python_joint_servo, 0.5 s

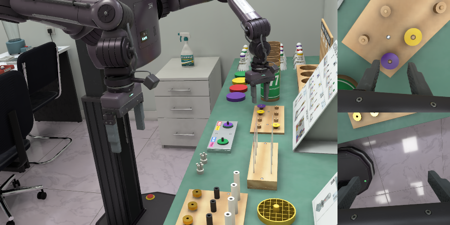R joints 26 116 -32 111 -78 20 100, 321 -515 235, 0 0 -100, 0 -100 0, 110. L joints 99 39 -124 94 -61 5 99, 492 216 55, 0 0 -100, -72 -70 0, 45. Torso joints 729. Camera 771 -1191 618, -41 83 -38, 91 40 -11
right.servo_j([0.456, 2.018, -0.567, 1.933, -1.359, 0.349, 1.747])
right.gripper.move(0.110)
left.servo_j([1.724, 0.673, -2.164, 1.642, -1.064, 0.085, 1.726])
left.gripper.move(0.045)
torso.move(0.729)

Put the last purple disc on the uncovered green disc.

left.servo_j([1.697, 0.670, -2.173, 1.615, -1.041, 0.075, 1.704])
